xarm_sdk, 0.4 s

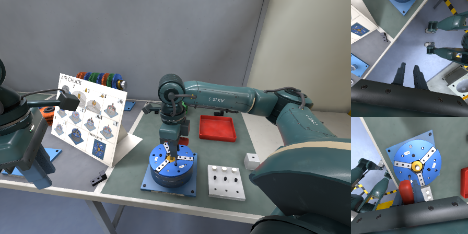R 386 -268 150, -4 -3 -100, 62 -78 0, 17. L 399 31 260, 0 0 -100, -96 27 0, 22. Base. Head -37 34. Camera 99 -53 523, 66 -50 -57, -60 -80 0
right.set_servo_cartesian([385.7, -267.8, 149.6, -180.0, 2.5, 38.4])
right.set_gripper_position(134)
left.set_servo_cartesian([399.1, 30.5, 259.7, -179.8, 0.1, -105.5])
left.set_gripper_position(169)
base.move(0.0, 0.0, 0.0)
head.move(-37.1, 34.5)

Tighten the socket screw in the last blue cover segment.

right.set_servo_cartesian([386.4, -269.7, 148.5, -179.7, 1.7, -12.8])
right.set_gripper_position(4)
left.set_servo_cartesian([399.3, 30.5, 259.4, -179.8, 0.1, -105.5])
